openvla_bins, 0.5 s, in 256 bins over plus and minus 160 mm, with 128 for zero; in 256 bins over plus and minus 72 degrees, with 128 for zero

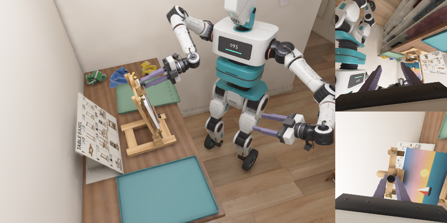R -108 -139 1132, -91 42 -1, 30 67 68, 28. L 421 49 1068, -60 -15 79, -63 70 -34, 70. Base. Camera 1042, -9 -72 -69

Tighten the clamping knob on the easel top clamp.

129 128 128 97 143 128 51 128 128 128 128 128 128 139 128 128 128
